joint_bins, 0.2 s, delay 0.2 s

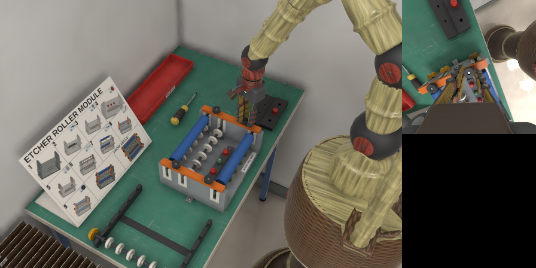R joints 19 4 41 110 0 25 95, 431 -137 138, 0 0 -100, -92 39 0, 27. Torso joints 357. Base. Camera 95 818 1232, 31 -57 -76, -88 -48 0

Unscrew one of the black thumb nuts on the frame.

128 128 128 128 129 128 71 35 128 128 128 128
